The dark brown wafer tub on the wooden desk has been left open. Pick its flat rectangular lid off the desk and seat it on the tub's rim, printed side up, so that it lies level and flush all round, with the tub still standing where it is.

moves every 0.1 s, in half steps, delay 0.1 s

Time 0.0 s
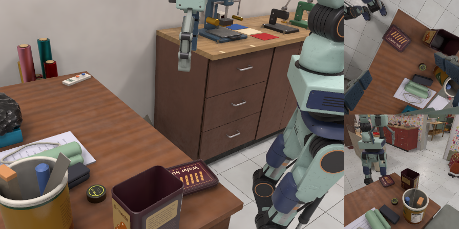C529 R511565431500600501483501402138e585467473

hold
R500504500
R500508500500498500500
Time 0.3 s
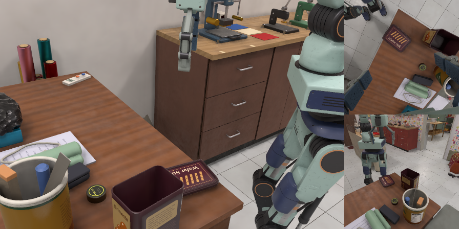C529 R511565431500600501483501402138e585467473

R502516502500496500500
R502526502500494500500
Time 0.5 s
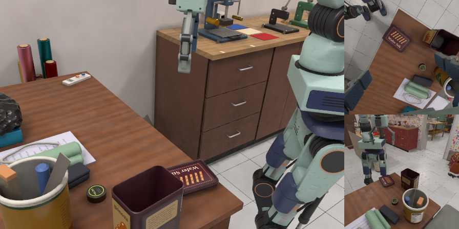C529 R511566431500600501484501401138e584467473

R502538502500492500500
R502548504500490500500
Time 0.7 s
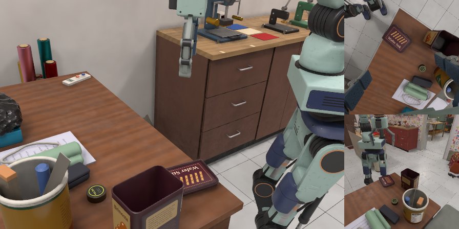C529 R511568432500600501485501401138e584467473

R502554504500488500500
R503562506500486500500
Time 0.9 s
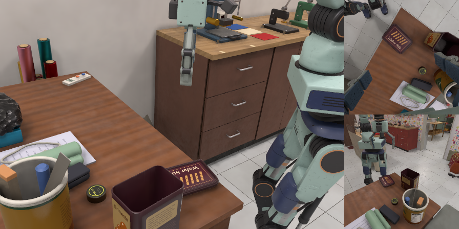C529 R512575432500600501490501401138e582468473

R505568507500486500500
R505574507500486500500
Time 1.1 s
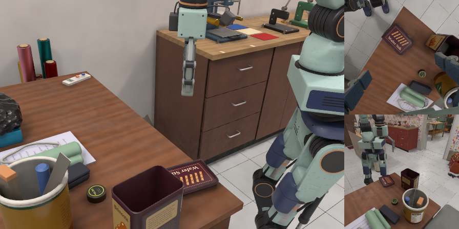C529 R512582433500600501496501400138e580469472

R506576505500484502500
R506578505500482502500
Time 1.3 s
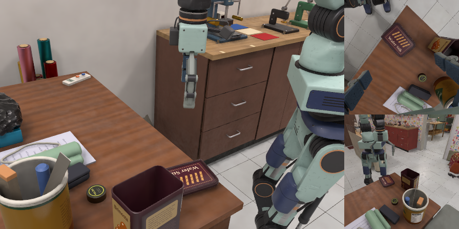C529 R513590433500600501501501400138e577471472

R506582505500482500500
R505582507498484500500
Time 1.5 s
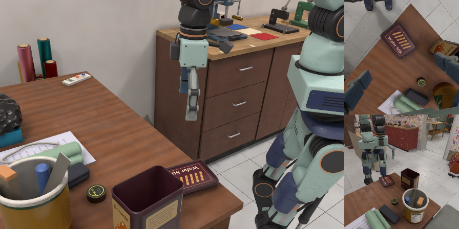C529 R513599434500600501508501400138e574473471

R505582507498482502500
R506580505500482502500
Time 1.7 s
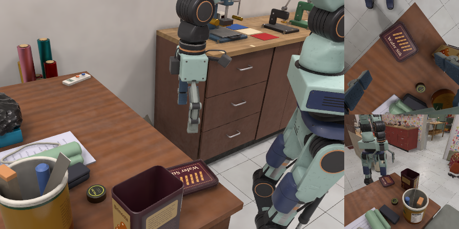C529 R514606434500600501513501401138e569476470

R504576502500484500500
R506574505500484500500
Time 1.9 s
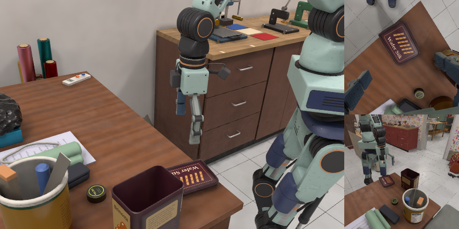C529 R514615435499600501520501402138e565480468

R505570507500484502500
R506568505500486502500
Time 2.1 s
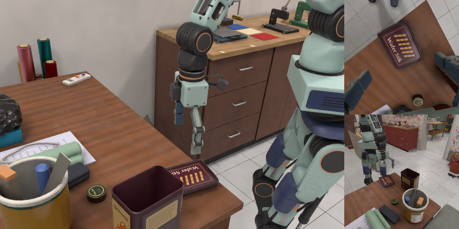C529 R515623435500600501526501403138e561484467

R504564504500486500500
R503558506500488500500
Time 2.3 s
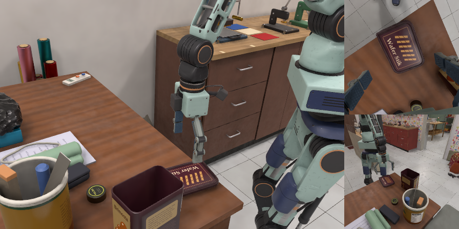C529 R516633436500600501533501405138e557488465

R503548506500490502500
R504538502500492502500
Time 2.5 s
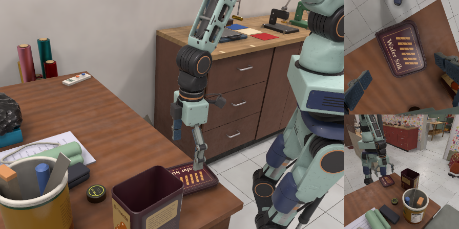C529 R516639436500600501537501407138e554492464

R502528502500494500500
R502518502500496500500
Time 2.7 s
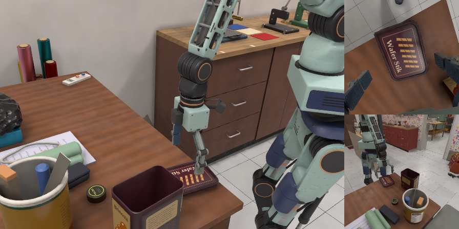C529 R516642436499600501539501408138e552495463

R500510500
hold
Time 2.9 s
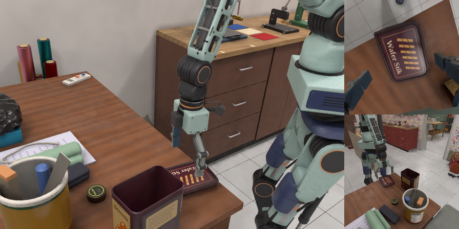C529 R516644437499600501541501409138e551496463

hold
hold
R502504500
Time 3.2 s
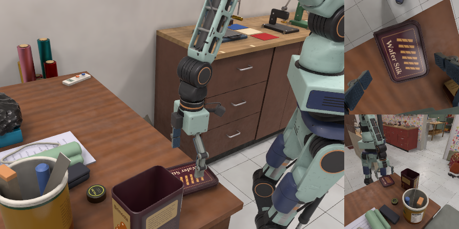C529 R516644436499600501541501409138e551497463

R502510498
R502518498500498500500
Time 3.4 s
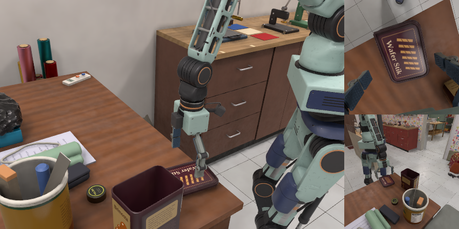C529 R516645436499600501541501409138e551497462

R502522498
R504528496500498500500
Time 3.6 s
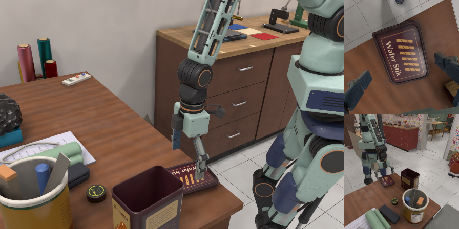C529 R517646436499600501541501409138e550498462

R506532497
R506536497500498500500
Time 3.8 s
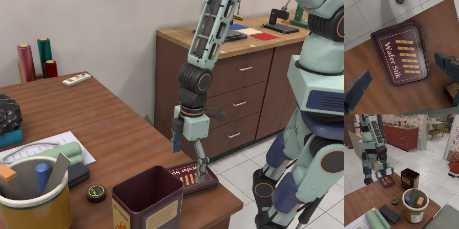C529 R517649436499600501542501409138e549500461

R504534496
R502530498
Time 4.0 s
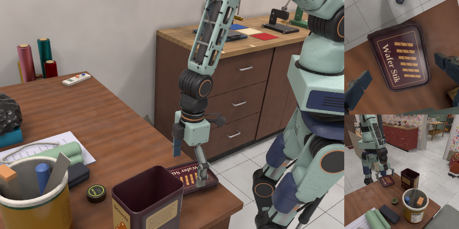C529 R518653436500600501542501409138e548503459

R500526498
R500520500
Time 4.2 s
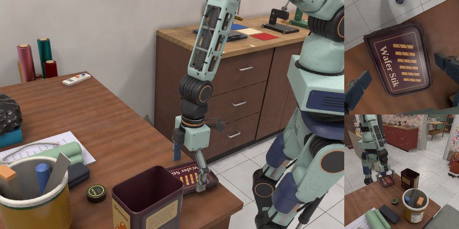C529 R518656435500600501543501409138e547506458

R502514500
hold
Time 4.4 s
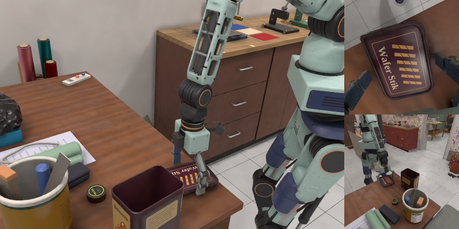C529 R518659435500600501543501409138e546508457

hold
hold
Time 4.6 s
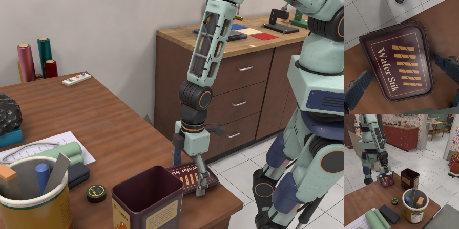C529 R518660435499600501543501409138e546508457

R500500500500500500490
hold
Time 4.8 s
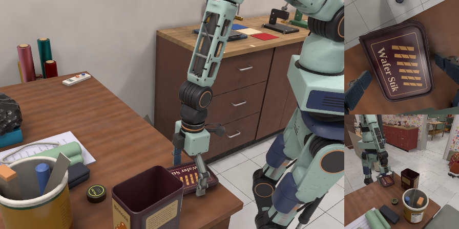C529 R518660435499600501542501409138e546508457

hold
hold
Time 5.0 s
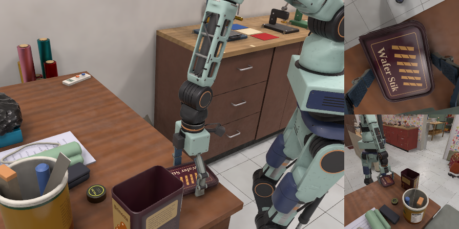C529 R518660435499600501543501409128e546508457

R500500500500500500491
hold
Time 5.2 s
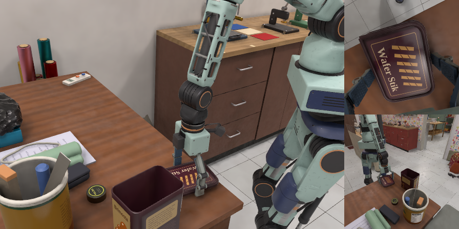C529 R518660435499600501543501409127e546508457

hold
hold
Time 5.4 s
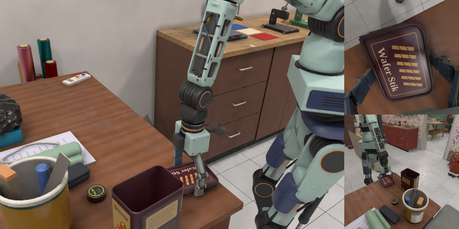C529 R518660435499600501543501409121e546508457

R500500500500500500490
R500500500500500500490
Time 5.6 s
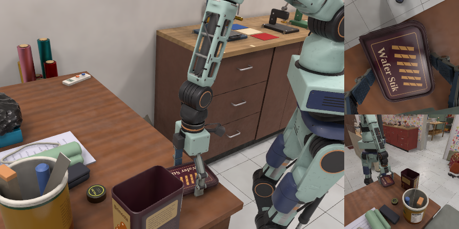C529 R518660435499600501543501409121e546508457

R500500500500500500490
hold
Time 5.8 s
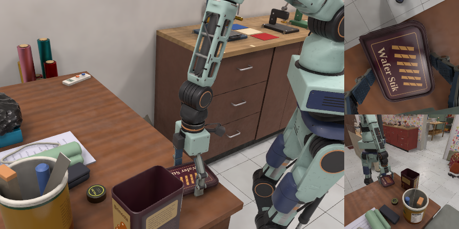C529 R518660435499600501542501409121e546508457

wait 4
R500498500
R498492500
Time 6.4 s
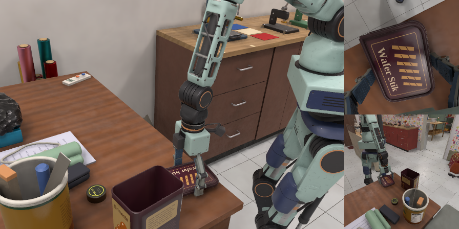C529 R518660435499600501543501409121e546508456

R498484500
R500476500
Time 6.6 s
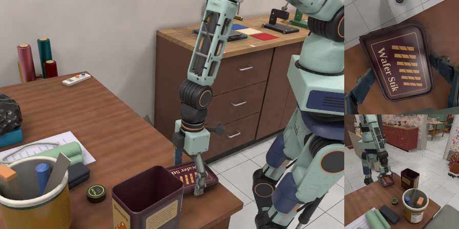C529 R518659435499600501543501409121e546508457

R502470500
R502464500500498500500
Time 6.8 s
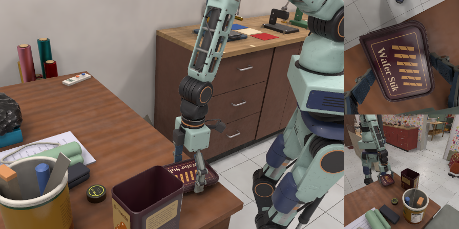C529 R518656435499600501542501409121e547506458

R500456498
R500452500500498500500
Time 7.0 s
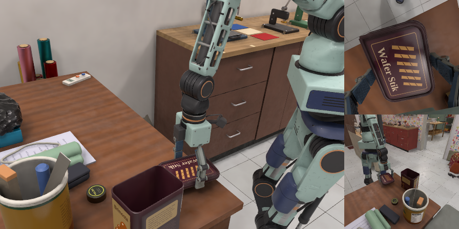C529 R518652435499600501543501410121e548502459

R500446500500496498500
R500440500500496498500
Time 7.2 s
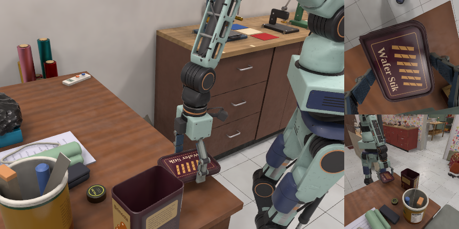C529 R518647435499600501544501410120e551498460

R500434498500496500500
R501430492500494500500
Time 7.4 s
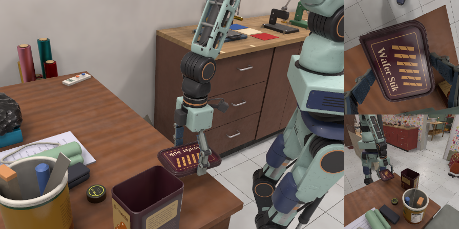C529 R518641435499600501545501411120e553494463

R495428489500494498500
R491428487500494498500
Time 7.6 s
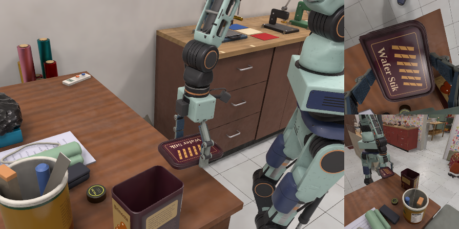C529 R518631434499600501548501412121e557489465

R490428481500492500500
R489430475500492500500
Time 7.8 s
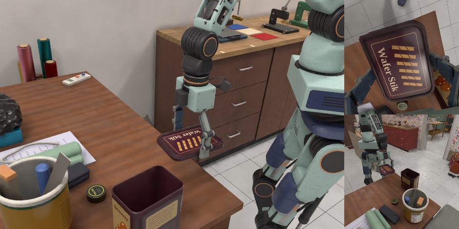C529 R517623432499600500550501413121e560485467

R484436466500492498500
R477442455500494498500
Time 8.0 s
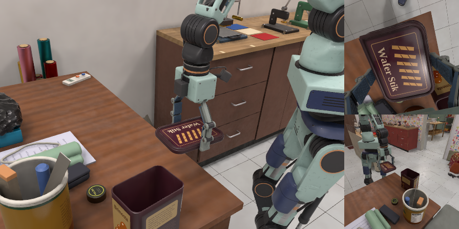C529 R516616429499600500552501415120e563482468

R472450443500492500500
R471460434500492500500
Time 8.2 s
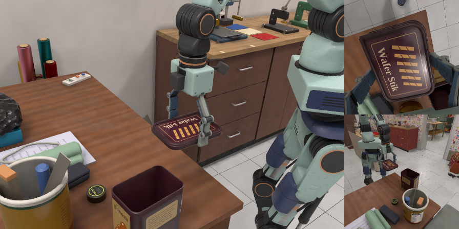C529 R514611426500600500554501416120e564481468

R467472432500492500500
R465482432500494500500
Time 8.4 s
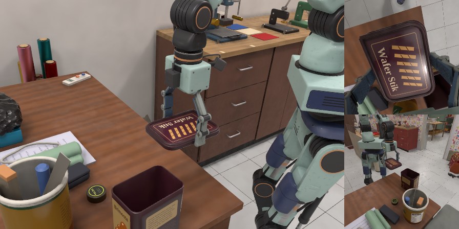C529 R510605417500600501557501418121e563482466

R468490430500494502500
R469496432500492502500
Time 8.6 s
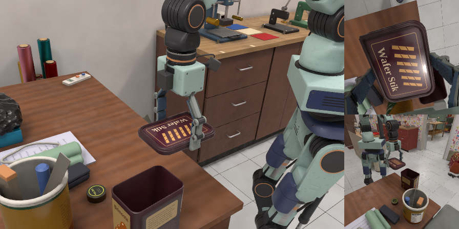C529 R506604409500600501559501419120e561486462

R469502436498492502500
R471508438498494502500
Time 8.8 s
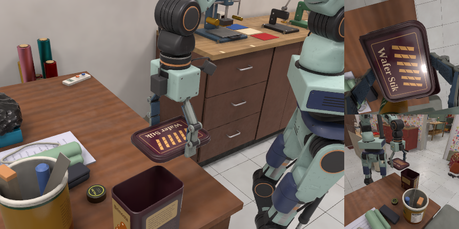C529 R503603402500600501562501421120e559490458

R472514441
R474516445500496502500
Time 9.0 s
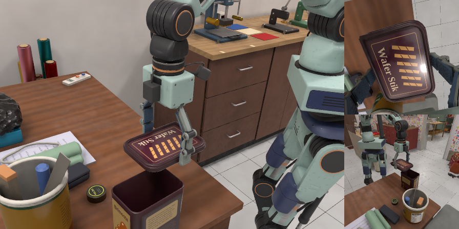C529 R500604397500600501563501422120e556495454

R475520451
R478522459498496500500
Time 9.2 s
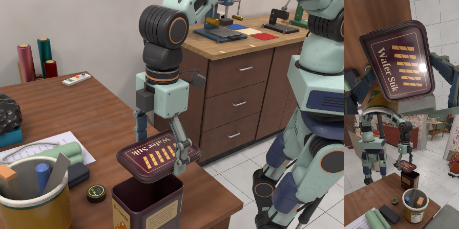C529 R496606389499600501564501423120e554501449

R482524466
R485524472
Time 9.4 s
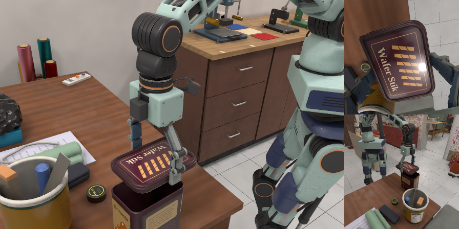C529 R495608386500600501565501424120e552506446

R490524479
R492520485500500502500
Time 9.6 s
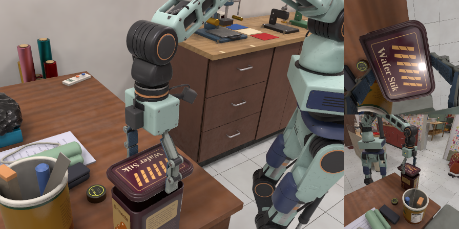C529 R493612382500600500565500424120e551511443

R495514491
R498508496
